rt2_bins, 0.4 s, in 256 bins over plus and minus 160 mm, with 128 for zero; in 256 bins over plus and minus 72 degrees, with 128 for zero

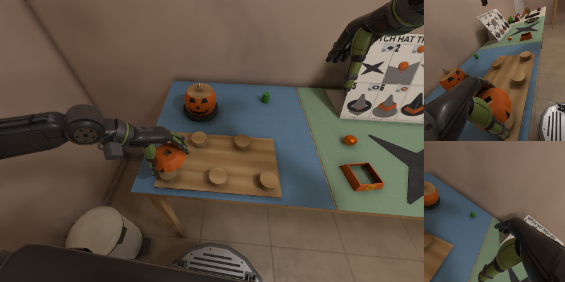R 511 -217 297, 0 0 -100, 100 0 0, 96, tips 15 -12 123, 21 106 124, 4 106 125, -13 107 122, -28 104 102. L 349 170 79, -12 -26 -96, -74 66 -9, 89, tips 14 8 124, 21 -99 126, 4 -94 125, -13 -91 121, -28 -93 108. Base. Camera 95 12 517, 61 9 -79, 15 -99 0

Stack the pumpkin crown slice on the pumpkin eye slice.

0 128 128 128 128 128 128 0 128 128 128 128 128 128 128 128 128 128 128 128 128 128 128 179 124 152 127 129 141 58 128 128 128 128 128 128 128 128 128 128 128 128 128 128 128 128 128 128
